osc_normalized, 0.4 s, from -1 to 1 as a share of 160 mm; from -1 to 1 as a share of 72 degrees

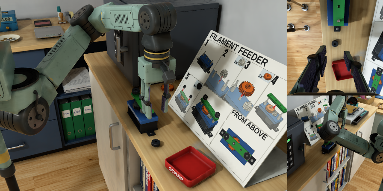R 579 -115 990, 1 0 -100, 100 6 1, 40. Base. Camera 343 -724 1405, 27 82 -50, 95 -31 0

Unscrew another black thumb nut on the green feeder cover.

[-0.015, 0.305, 0.073, 0.000, 0.005, 0.000, 0.34, 0.000, 0.000, 0.000]
